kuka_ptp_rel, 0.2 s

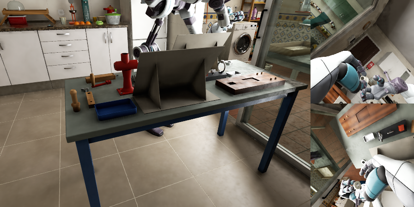R joints -17 114 40 127 150 -37 108, 571 -106 1141, 1 100 2, 9 2 -100, 50, tips 21 23 153, 34 93 154, 9 94 155. L joints 41 30 -21 135 57 -31 67, 571 -31 1140, -1 -100 0, -97 1 -26, 11, tips 22 -40 153, 33 -73 155, 9 -72 154. Torso joints 431. Base. Camera 925 -1475 1230, -49 73 -47, 83 56 1

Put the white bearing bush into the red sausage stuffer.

R: PTP_REL {A1 -3.94, A2 0.56, A3 4.24, A4 0.80, A5 -0.71, A6 2.42, A7 1.83}
R: GRIP(49.7)
L: PTP_REL {A1 0.19, A2 -0.20, A3 0.08, A4 0.18, A5 -0.28, A6 -0.35, A7 0.25}
L: GRIP(0.0)
SET_torso({t1 -1.3})
